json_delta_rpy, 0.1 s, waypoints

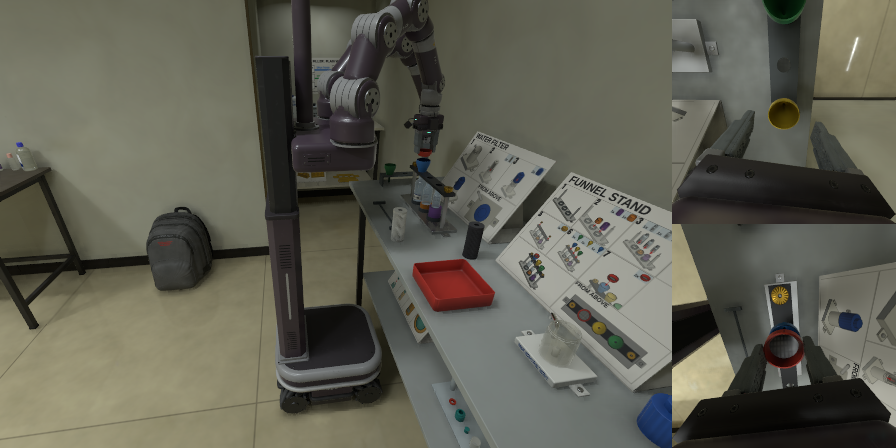R 383 78 226, 0 0 -100, 100 9 0, 52. L 485 324 137, -1 0 -100, 17 99 0, 79. Base. Camera -114 -1056 533, 13 88 -46, 99 -14 0

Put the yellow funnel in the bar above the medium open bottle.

{"right": {"position": {"x": 0.7, "y": -0.1, "z": 0.5}, "rotation": {"roll": -0.1, "pitch": 0.1, "yaw": -0.3}, "grip": 0.45}, "left": {"position": {"x": 0.3, "y": 0.3, "z": -1.0}, "rotation": {"roll": 0.2, "pitch": -0.4, "yaw": 0.1}, "grip": 0.81}, "base": {"forward": -0.8, "left": -0.7, "turn_left": 0.0}}
